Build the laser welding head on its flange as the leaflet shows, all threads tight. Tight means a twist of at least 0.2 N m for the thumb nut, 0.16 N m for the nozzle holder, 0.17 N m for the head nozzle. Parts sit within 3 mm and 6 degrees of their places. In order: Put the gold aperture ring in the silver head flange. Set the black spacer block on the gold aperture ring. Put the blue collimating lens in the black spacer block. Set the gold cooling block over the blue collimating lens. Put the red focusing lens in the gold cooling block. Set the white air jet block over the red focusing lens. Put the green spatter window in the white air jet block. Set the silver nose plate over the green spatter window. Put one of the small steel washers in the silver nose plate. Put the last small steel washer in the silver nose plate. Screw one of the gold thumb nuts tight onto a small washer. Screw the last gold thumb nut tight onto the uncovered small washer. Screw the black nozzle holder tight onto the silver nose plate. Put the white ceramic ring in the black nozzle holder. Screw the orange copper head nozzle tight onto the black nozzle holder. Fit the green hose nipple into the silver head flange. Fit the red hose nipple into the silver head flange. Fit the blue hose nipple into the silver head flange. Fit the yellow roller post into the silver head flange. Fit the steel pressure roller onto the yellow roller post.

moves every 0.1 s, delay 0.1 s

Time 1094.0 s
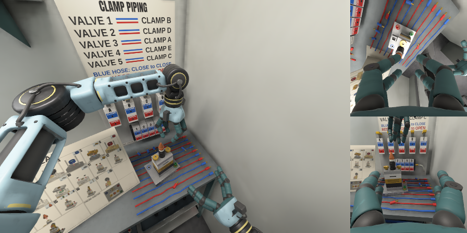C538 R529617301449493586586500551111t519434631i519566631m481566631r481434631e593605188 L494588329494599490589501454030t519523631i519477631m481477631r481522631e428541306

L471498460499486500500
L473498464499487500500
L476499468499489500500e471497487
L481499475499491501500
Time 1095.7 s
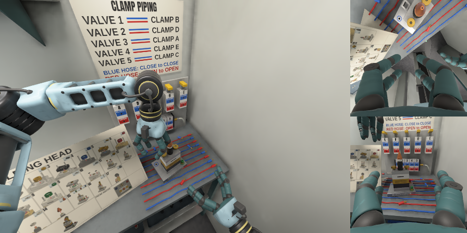C538 R529617300449493586586500551111t519434631i519566631m481566631r481434631e595605188 L482587312496599488596501473030t519523631i519477631m481477631r481522631e414540301

B465547508
B462551509
B460555509
B459556510
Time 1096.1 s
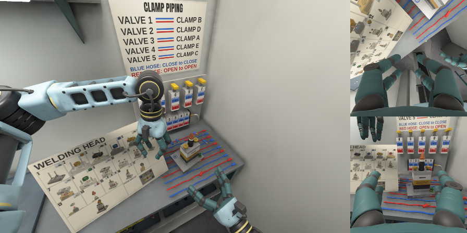C538 R529617301449493586586500551111t519434631i519566631m481566631r481434631e593605187 L482587313496599488596501473030t519523631i519477631m481477631r481522631e411540300

B459556510
B460555509
B462553509
B464548508
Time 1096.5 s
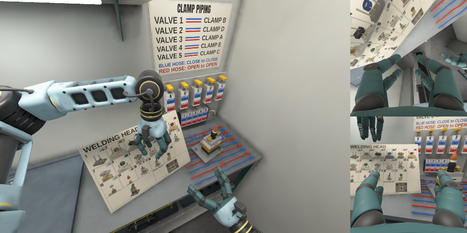C538 R529617301449493586586500551111t519434631i519566631m481566631r481434631e594605188 L483588313496599488596501473030t519523631i519477631m481477631r481522631e412540300

B468543508
B473537506
B478531505
B483523504
